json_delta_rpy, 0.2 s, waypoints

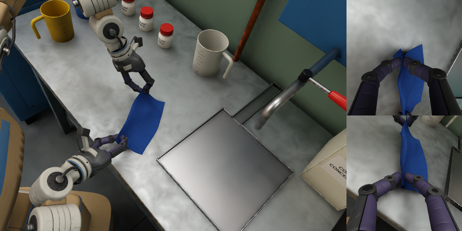R 313 233 829, 43 77 -47, 89 -27 37, 0, tips 0 -11 147, 0 5 148. L 361 396 844, 41 -6 -91, 87 -27 41, 0, tips 0 4 145, 0 -10 146. Camera 402 -98 1490, 7 54 -84, 99 5 12

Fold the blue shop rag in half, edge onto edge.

{"right": {"position": {"x": 6.7, "y": -0.8, "z": 4.5}, "rotation": {"roll": 2.1, "pitch": -0.6, "yaw": -1.5}, "grip": 0.01, "thumb": {"thumb_x": 0.0, "thumb_y": 17.3, "thumb_z": -8.4}, "index": {"index_x": 0.0, "index_y": -25.2, "index_z": -14.3}}, "left": {"position": {"x": 11.2, "y": -4.5, "z": 19.8}, "rotation": {"roll": 2.8, "pitch": -3.4, "yaw": -2.1}, "thumb": {"thumb_x": 0.0, "thumb_y": -29.9, "thumb_z": -20.5}, "index": {"index_x": 0.0, "index_y": 44.1, "index_z": -32.9}}}
